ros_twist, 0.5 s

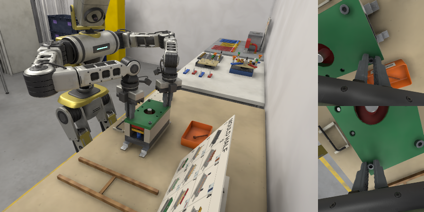R 405 -177 993, 0 0 -100, 98 -19 0, 12. L 488 5 992, 0 0 -100, 56 83 0, 12. Base. Camera 832 -778 1436, -39 79 -47, 88 47 6

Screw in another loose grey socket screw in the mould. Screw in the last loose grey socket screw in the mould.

right_twist: {linear: {x: 0.001, y: 0.000, z: 0.001}, angular: {x: 0.00, y: 0.00, z: -2.24}}
right_gripper: {position: 0.000}
left_twist: {linear: {x: 0.002, y: 0.001, z: 0.000}, angular: {x: 0.00, y: 0.00, z: -2.24}}
left_gripper: {position: 0.000}
cmd_vel: {linear: {x: 0.000, y: 0.000}, angular: {z: 0.000}}
